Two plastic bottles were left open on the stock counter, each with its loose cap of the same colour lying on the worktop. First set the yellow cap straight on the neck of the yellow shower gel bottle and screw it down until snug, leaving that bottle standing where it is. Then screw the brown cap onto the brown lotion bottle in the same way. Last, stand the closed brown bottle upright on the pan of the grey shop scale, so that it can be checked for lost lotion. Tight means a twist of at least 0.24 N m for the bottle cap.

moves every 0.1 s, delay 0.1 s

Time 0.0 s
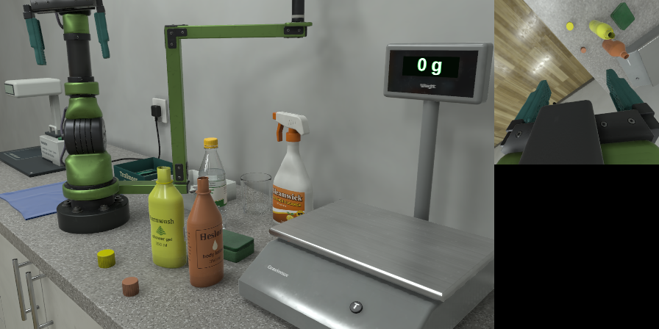C516 R427512446510599494596492526094e402480520

hold
R500502500499497500500
R500506500498491501497
R500512500495482501500
R501518500492471502497
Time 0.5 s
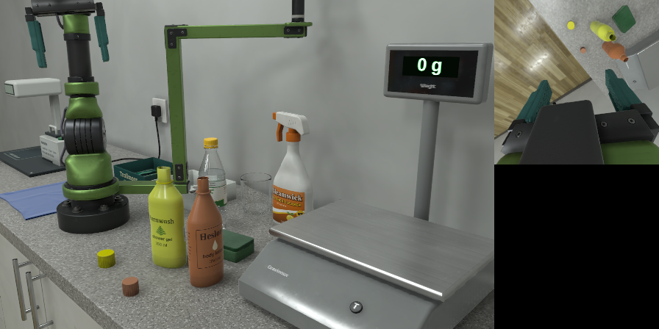C516 R427514445510599493593493536091e402481521

R501524501490462504500
R501528501488456506500
R501530501487453507500
R501530501487452509495
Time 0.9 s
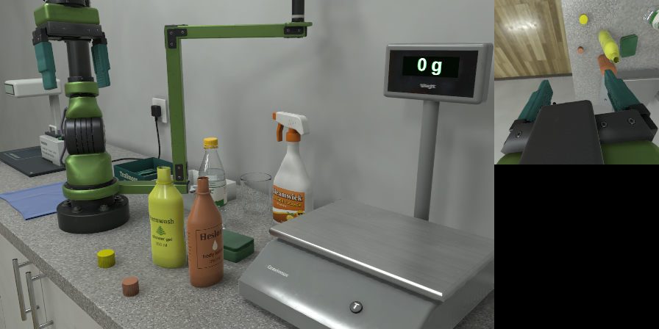C516 R428525446511598483557508581088e399482528

R501530501487451510500
R501531500487452511497e483505511
R501531501487453513500e481505508
R501530501488453515497
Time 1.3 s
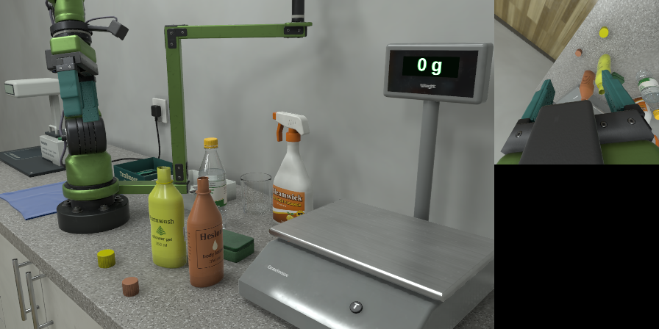C516 R428539446513595472487530595080e393484534

R500530502490453516500
R500531502493453516500
R501532503495453516500
R501532503497452517495
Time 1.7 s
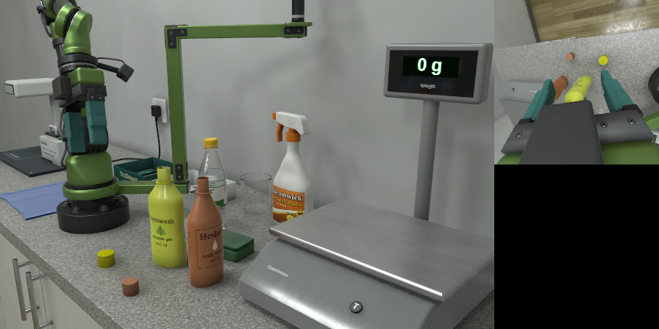C516 R428552447513594468423530557077e387485534

R500531504497452517500e493497483
R500532504498452516497e495497482
R501532504498452516500e499496481
R501532503498452515500e506495482
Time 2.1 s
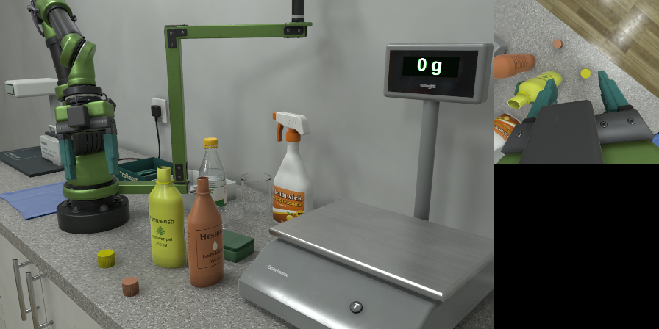C516 R429566448512595472401509489069e384484527

R501531504499452514500e513495482
R500531505501452514497e520494481
R500530505503451513507e526494478
R500530506506451512500e530495474
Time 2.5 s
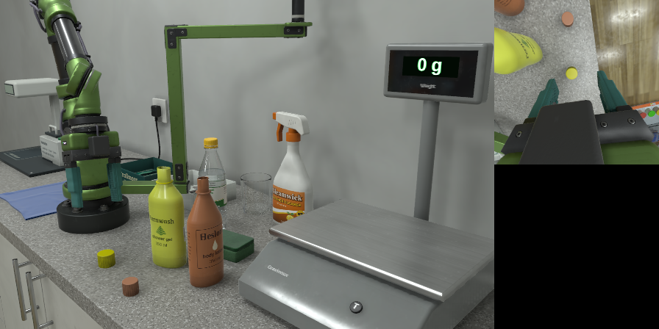C516 R429580450509597479434490426066e390482519

R500527507509455511500e532497473
R500522507510460509500
R500517505509469506500
R500511503506480503500
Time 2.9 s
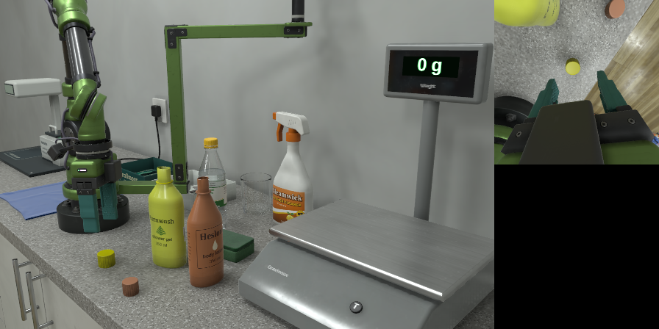C516 R429591453502600496492496400066e403480508

R500506502503489501500
hold
hold
R500501500500500501496
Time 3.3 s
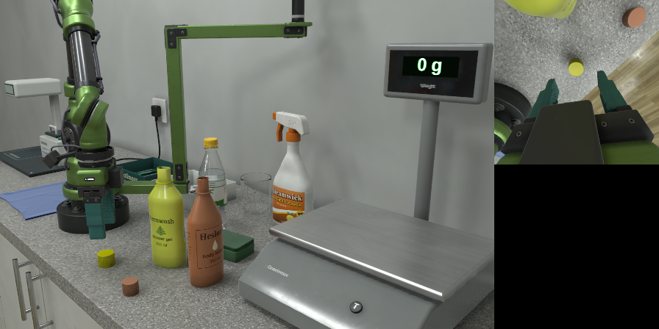C516 R429593454501600500507500400066e408481504

R500506500
R500513500500500500489
R500523501
R500530501500500500495
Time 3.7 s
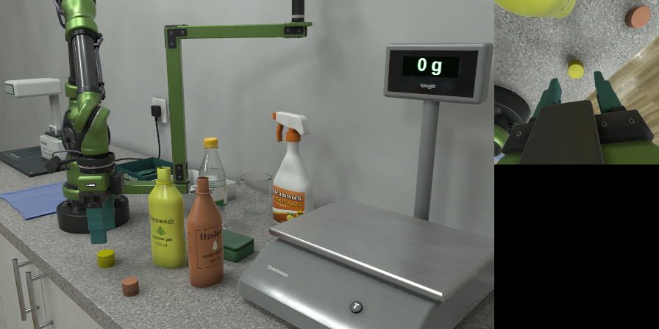C516 R429597454500600500507500400055e410481502

R500529500
R500524500
R500517501
R500511500
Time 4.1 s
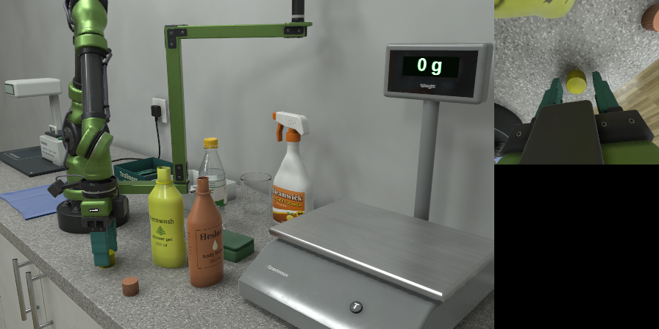C516 R429609454500600500507500400051e419484493

R501505500
hold
R500500500
R500500500500500500460
R500500500500500500460
R500500500500500500460
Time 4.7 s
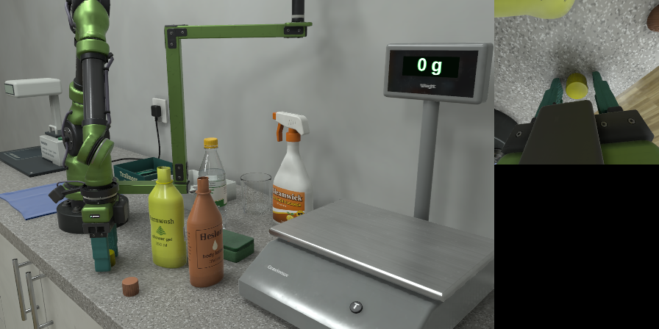C516 R429611454500600500507500400051e421486491

hold
hold
R500500500500500500463
hold
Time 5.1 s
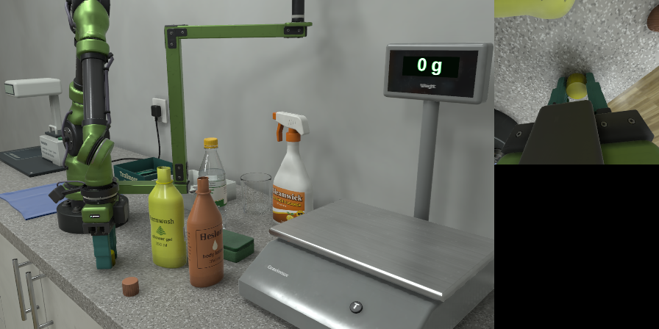C516 R429611454500600500507500400032e421486491

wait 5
R501494500499498499500
R502486500498495499500
R503475500497490499500
R505464499496485499500
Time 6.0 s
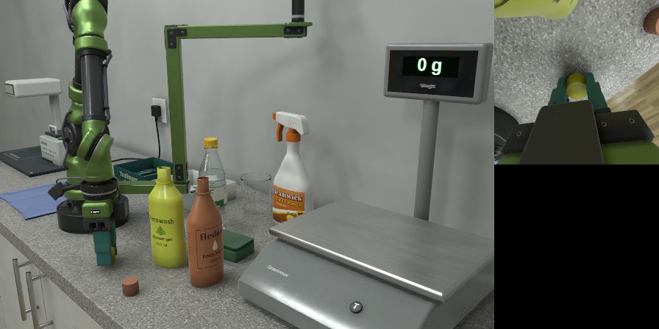C516 R430608454501600499510499401031e419484494

R508455499495480499500
R509449500495477499500
R511447501495476499500
R513447501496474500500
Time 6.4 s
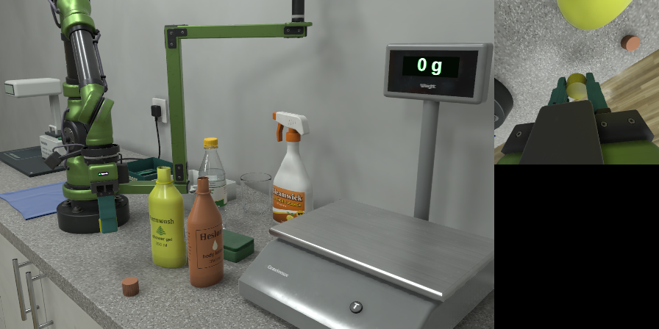C516 R433590454504600492537491408031e403480509

R515448501496473501500
R516449502496472501500
R519452502497472502500e492502511
R523457503499472503500e503500504
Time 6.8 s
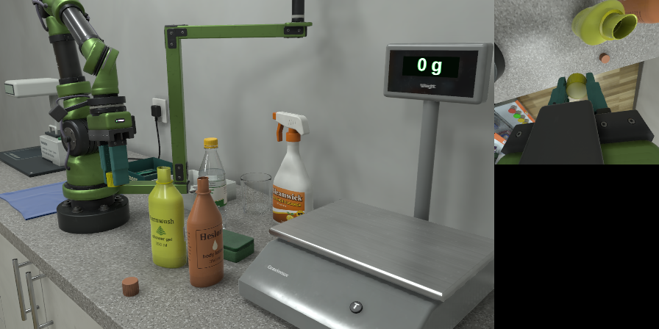C516 R438567455508599487570486430031e390481519

R528467505502472505500e513497493
R534476507504472506500e521496486
R535485508506475506500
R532492507507479505500
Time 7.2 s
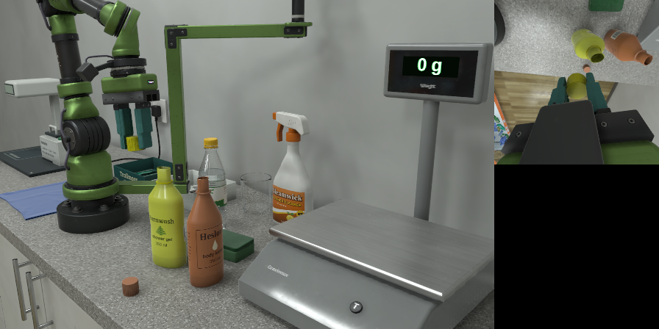C516 R450552457505599492593492464031e395481518

R524496505505485504500
R515497503503490502500
R507499502
hold
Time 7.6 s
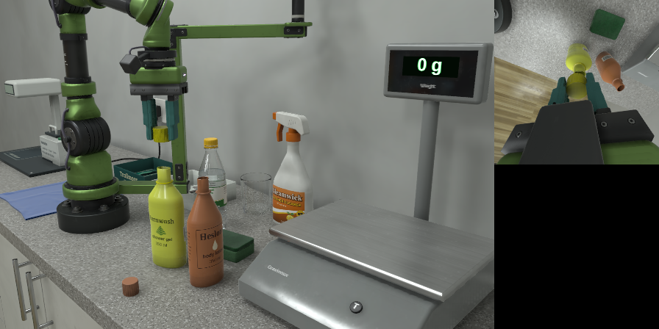C516 R460549459500600499599500487031e403480511

R500500500
R500499500500500500500
hold
R500501499
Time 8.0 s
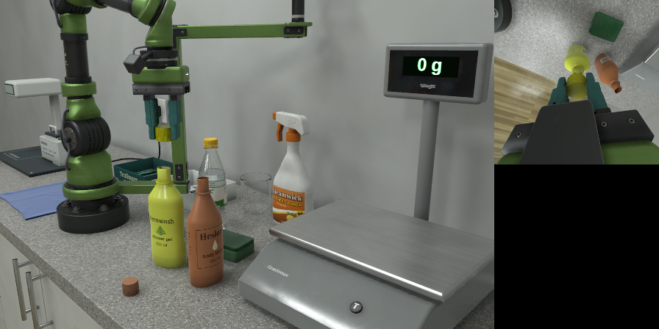C516 R461549460500600500599500488031e404480511

R500504497
R499508495
R499514493
R499519492
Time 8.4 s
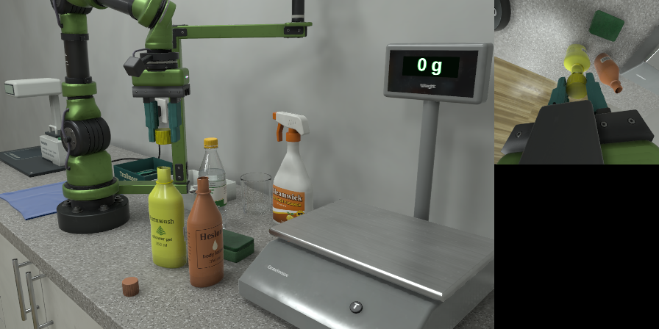C516 R461551459500600500599500488031e404480511

R499520493
R499517496
R500512498
R500506499
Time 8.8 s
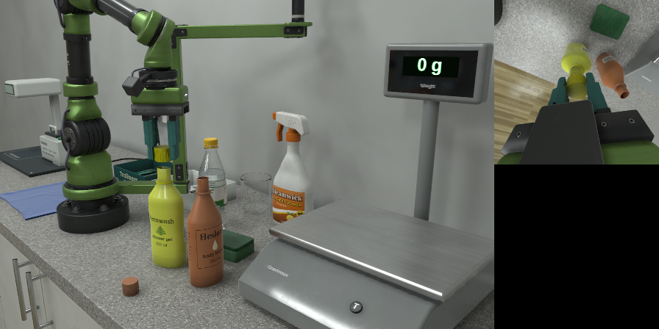C516 R460559456500600500599500488031e407480508

R500503500
hold
hold
hold
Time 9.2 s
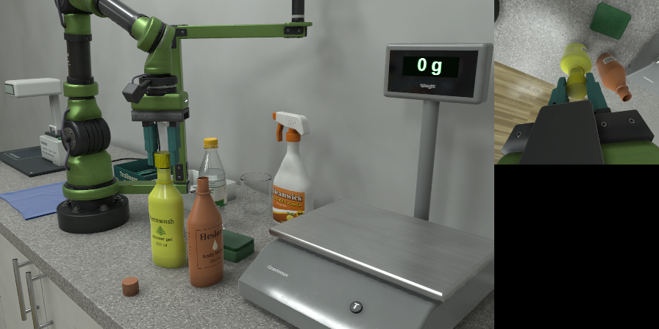C516 R461561456500600500599500488031e408480508

R500501500
R500503500
R500505500
R500506500
R500506500
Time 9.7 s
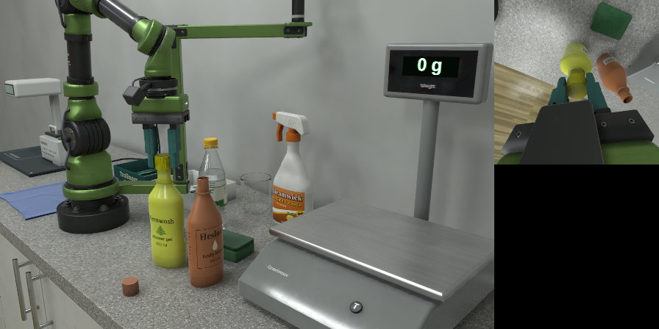C516 R461562456500600500599500488031e408480508

R500506500
R500506500
R500506500
R500505500
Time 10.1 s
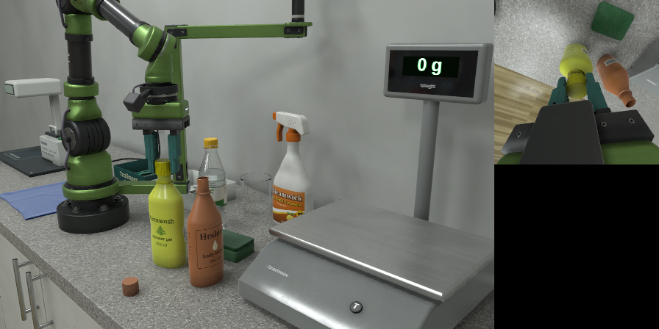C516 R461565456500600500599500488031e409480507

R500505500
R500506500
R500506500
R500500500
